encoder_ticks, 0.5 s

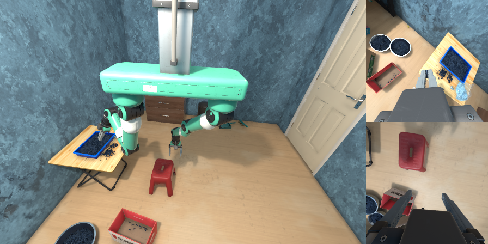R joints -32 41 14 0 -55 32, 336 11 638, 0 0 -100, 0 -100 0, 80. L joints 47 10 127 159 112 -108, 191 518 898, 2 50 -86, 76 56 34, 6. Torso joints 256. Base. Camera -597 -42 1587, 84 0 -55, 4 -100 5
1683,2511,2211,2048,1422,2413,80,2578,2162,3492,3856,3323,814,6,256,0,0,2048

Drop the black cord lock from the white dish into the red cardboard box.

1683,2510,2211,2048,1423,2413,80,2578,2159,3488,3857,3316,817,4,244,0,0,2048
